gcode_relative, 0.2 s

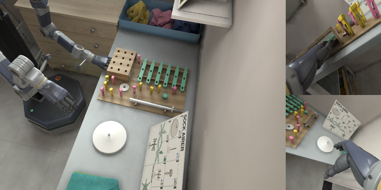R 554 -261 1023, 0 0 -100, 100 0 0, 96, tips 15 -12 123, 21 106 124, 4 106 125, -13 107 122, -28 104 102. L 542 144 753, 54 9 -84, -83 -15 -54, 30, tips 55 -104 75, 26 -143 97, 5 -153 102, -17 -145 97, -40 -121 88. Base. Camera 1053 -562 1893, -19 48 -86, 91 41 3

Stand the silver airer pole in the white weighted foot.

T2 G91 G1 X5.2 Y0.9 Z-0.6 A0.0 B0.0 C0.0 S29.8
